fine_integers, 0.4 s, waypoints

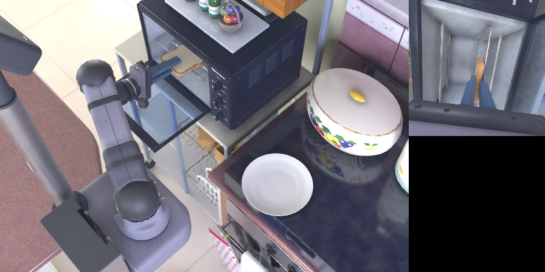R 483 382 145, 99 -1 -16, -16 1 -99, 10. Camera -147 -548 1426, 33 43 -84, 74 -67 -5
48260,38196,14514,-13192,13352,-11292,1029

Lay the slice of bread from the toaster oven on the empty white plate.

42879,35906,19090,-13144,15621,-11521,981
